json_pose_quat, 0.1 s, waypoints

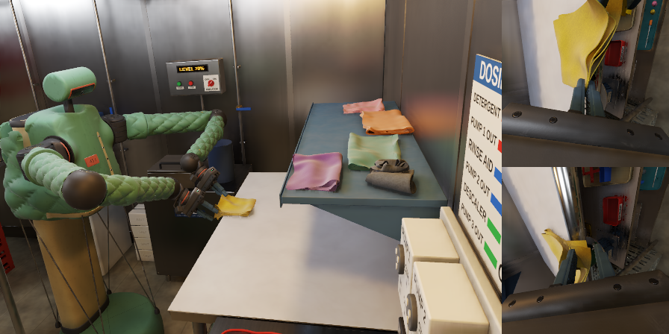R 689 -37 901, 76 19 -62, -60 -15 -79, 30. L 697 86 935, 76 -15 -63, -62 13 -78, 4. Base. Camera 1328 -1417 1646, -30 89 -34, 95 29 -8
{"right": {"position": [0.689, -0.037, 0.901], "rotation": [0.345, -0.709, 0.553, -0.270], "gripper": 0.030}, "left": {"position": [0.697, 0.086, 0.935], "rotation": [0.273, -0.571, 0.700, -0.331], "gripper": 0.004}, "base": [0.000, 0.000, 0.000]}

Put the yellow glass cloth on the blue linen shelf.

{"right": {"rotation": [0.343, -0.707, 0.555, -0.272], "gripper": 0.024}, "left": {"position": [0.696, 0.086, 0.934], "gripper": 0.000}}
